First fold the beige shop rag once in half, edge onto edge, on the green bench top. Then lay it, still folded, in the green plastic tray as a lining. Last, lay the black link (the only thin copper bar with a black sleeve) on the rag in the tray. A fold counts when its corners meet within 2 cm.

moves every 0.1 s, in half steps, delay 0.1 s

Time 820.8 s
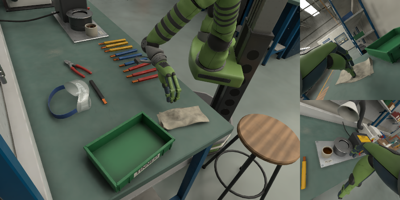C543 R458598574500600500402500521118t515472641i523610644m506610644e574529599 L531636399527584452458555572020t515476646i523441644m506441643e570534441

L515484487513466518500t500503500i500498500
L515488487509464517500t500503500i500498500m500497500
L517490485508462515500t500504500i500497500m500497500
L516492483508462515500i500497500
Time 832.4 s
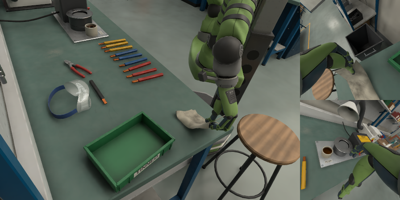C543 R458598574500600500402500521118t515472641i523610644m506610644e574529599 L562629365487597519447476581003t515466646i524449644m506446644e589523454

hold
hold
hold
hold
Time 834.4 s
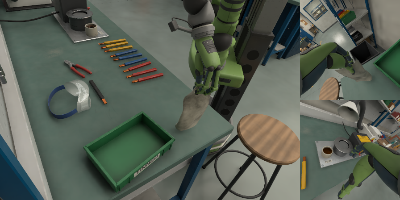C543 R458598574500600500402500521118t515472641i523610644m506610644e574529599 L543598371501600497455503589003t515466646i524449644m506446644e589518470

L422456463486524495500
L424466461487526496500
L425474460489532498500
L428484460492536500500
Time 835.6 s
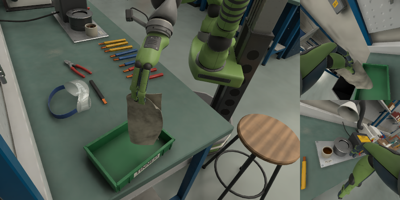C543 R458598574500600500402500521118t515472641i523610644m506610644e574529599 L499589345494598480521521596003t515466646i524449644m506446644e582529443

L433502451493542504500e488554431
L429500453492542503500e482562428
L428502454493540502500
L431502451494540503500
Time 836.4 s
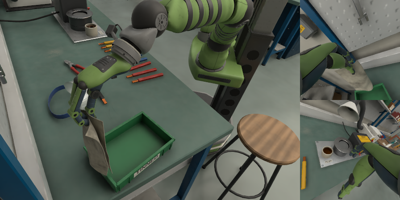C543 R458598574500600500402500521118t515472641i523610644m506610644e574529599 L471591327481596480565528570003t515466646i524449644m506446644e572556416

L491498495499506501500
hold
hold
hold
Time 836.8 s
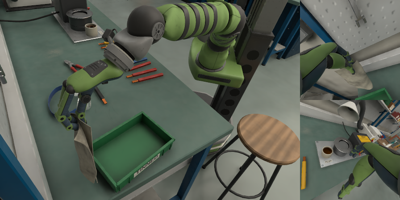C543 R458598574500600500402500521118t515472641i523610644m506610644e574529599 L467591325479596480570529566003t515466646i524449644m506446644e569561414

L504498501
hold
hold
hold
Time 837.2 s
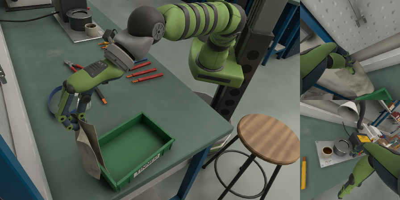C543 R458598574500600500402500521118t515472641i523610644m506610644e574529599 L467591324479596480570529566003t515466646i524449644m506446644e569561413

hold
L503496503
hold
hold
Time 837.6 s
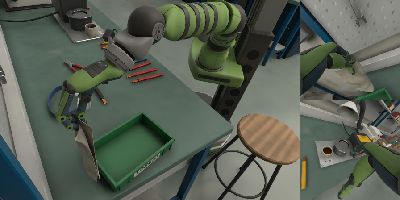C543 R458598574500600500402500521118t515472641i523610644m506610644e574529599 L467591325479596480569529566003t515466646i524449644m506446644e569561414

hold
hold
hold
hold
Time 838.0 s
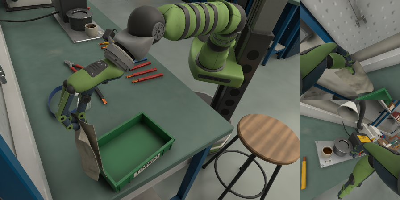C543 R458598574500600500402500521118t515472641i523610644m506610644e574529599 L467591325479596480569529566003t515466646i524449644m506446644e569561414

hold
hold
hold
hold
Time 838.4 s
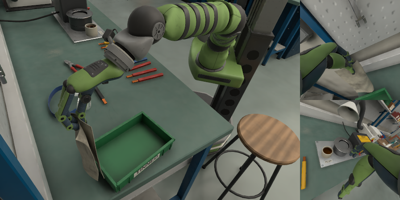C543 R458598574500600500402500521118t515472641i523610644m506610644e574529599 L467591325479596480569529566003t515466646i524449644m506446644e569561414

hold
hold
hold
hold
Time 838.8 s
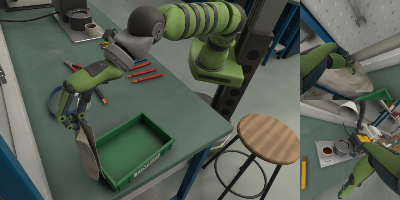C543 R458598574500600500402500521118t515472641i523610644m506610644e574529599 L467591325479596480569529566003t515466646i524449644m506446644e569561414

hold
hold
hold
hold
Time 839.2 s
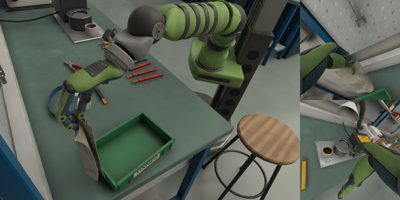C543 R458598574500600500402500521118t515472641i523610644m506610644e574529599 L467591325479596480569529566003t515466646i524449644m506446644e569561414

hold
L501500501
L496518502497500503500
L493538502495500506500
L500554506493500507500
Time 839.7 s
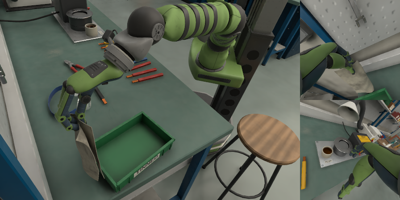C543 R458598574500600500402500521118t515472641i523610644m506610644e574529599 L467592324478595480569530566003t515466646i524449644m506446644e569561413

L512560514493500507500
L528554529495500506500
L544542541496500504500
L555532549
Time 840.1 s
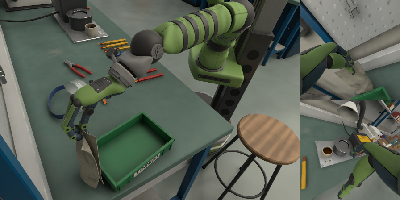C543 R458598574500600500402500521118t515472641i523610644m506610644e574529599 L468604326474593475568536564003t515466646i524449644m506446644e576556415

L555530552
L554532553499502501500
L552534549
L545534542499500501500
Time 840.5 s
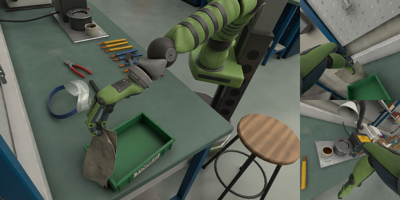C543 R458598574500600500402500521118t515472641i523610644m506610644e574529599 L477610336473593474567538563003t515466646i524449644m506446644e582544424

L535534536499500501500
L529532533500500503500
L535534533499500504500
L539538534497500503500
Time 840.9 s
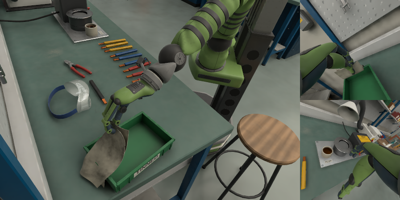C543 R458598574500600500402500521118t515472641i523610644m506610644e574529599 L485617343471592473567540563003t515465646i524449644m506446644e581536433

L542544537496500502500
L542548534496498502500
L539550534
L536550534499500501500
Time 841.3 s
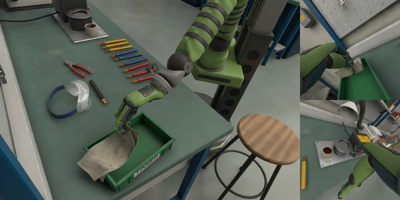C543 R458598574500600500402500521118t515472641i523610644m506610644e574529599 L492625349469591471566542562003t515465646i524449644m506446644e579533439

L535546533
L532542530
L529534527501500499500
L529532527503500497500
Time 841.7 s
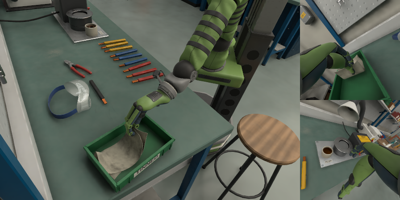C543 R458598574500600500402500521118t515472641i523610644m506610644e574529599 L498635355469590470566543562003t515465646i524449644m506446644e579532440

L528526526504500496500
L523524522
L519520518503500497500
L517522516504500498500
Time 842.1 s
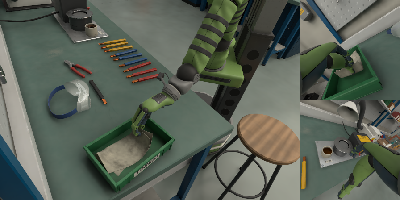C543 R458598574500600500402500521118t515472641i523610644m506610644e574529599 L503641359470591472567541562003t515465646i524449644m506446644e579532440

L513514512
L507506507501500499500
hold
hold
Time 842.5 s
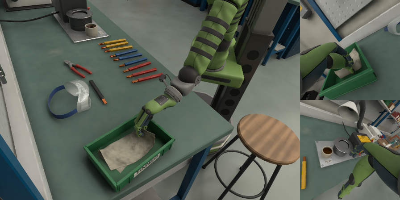C543 R458598574500600500402500521118t515472641i523610644m506610644e574529599 L505644362471592473567539563003t515465646i524449644m506446644e579532440

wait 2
Lt500494499
Lt500499500i499502499m500502499
L500498500t500506500i499496499m500499499
Lt500504500i499498499m500501499
L500494500t500511501i500492500m500495500
L503488500m500495500
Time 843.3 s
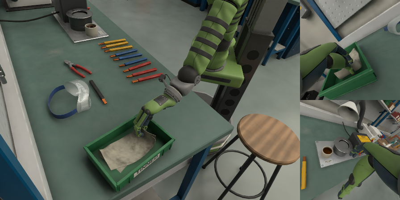C543 R458598574500600500402500521118t515472641i523610644m506610644e574529599 L505644361472592473567539563008t515469646i523447643m506446643e579532440

L507474504t500506500
L509460508i500499500
L512450514501500499500
L512450514504502496500t500501500i500499500m500498500
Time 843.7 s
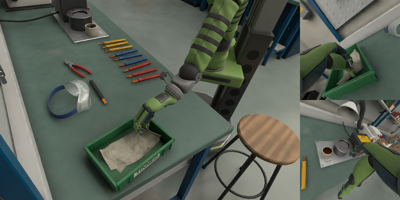C543 R458598574500600500402500521118t515472641i523610644m506610644e574529599 L506640362472592473567539563021t515477647i523441644m506441643e581530442

L510460512505502494500t500502500
L507470510507502493500
L505478510507502493500
L503480511507504493500
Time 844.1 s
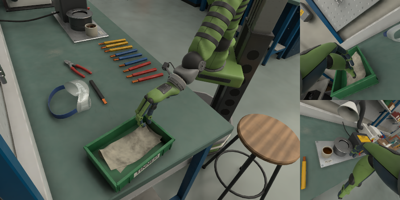C543 R458598574500600500402500521118t515472641i523610644m506610644e574529599 L507633364475594477569534564023t515478647i523440644m506440643e585527448

L505478510507502493500
L505478510507502493500
L506480508507502493500
L506482505507502493500
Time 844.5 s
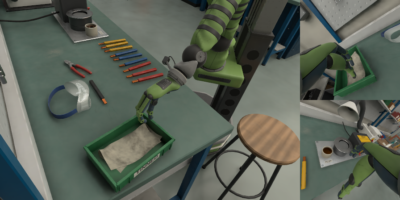C543 R458598574500600500402500521118t515472641i523610644m506610644e574529599 L508630366479596481572528564023t515478647i523440644m506440643e586525450

L504486504
hold
hold
hold
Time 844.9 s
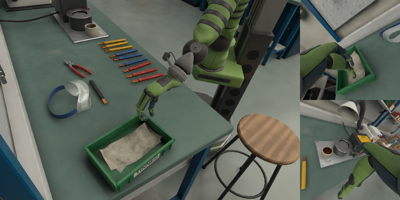C543 R458598574500600500402500521118t515472641i523610644m506610644e574529599 L509627367482597484573524564023t515478647i523440644m506440643e587525451

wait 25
Le489500506
Le499500499
L503498503e465496519
Le440496534
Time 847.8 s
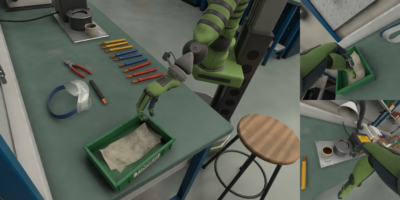C543 R458598574500600500402500521118t515472641i523610644m506610644e574529599 L508627367482597484573524564023t515478647i523440644m506440643e587524451

Le412496549
Le385498567
Le360498588
L500458503496502499500t500501500i500499500e349498608
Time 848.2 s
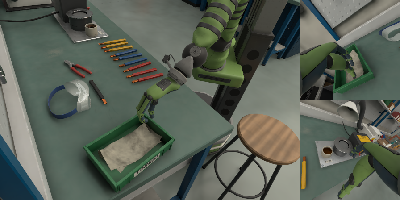C543 R458598574500600500402500521118t515472641i523610644m506610644e574529599 L509632367482598487573522565023t515478647i523440644m506440643e584525450

L502420510497504492500e347494631
L506398514500506486500t500502500e347494645
L503394514e364494641
Lt500506500e391492631
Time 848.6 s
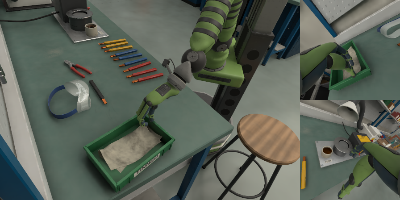C543 R458598574500600500402500521118t515472641i523610644m506610644e574529599 L510636368485599493574516566020t515475646i523439644m506440643e574527452

Lt500507500
Lt500503500
L509448508497500497500t501500500
L506492500t500499500
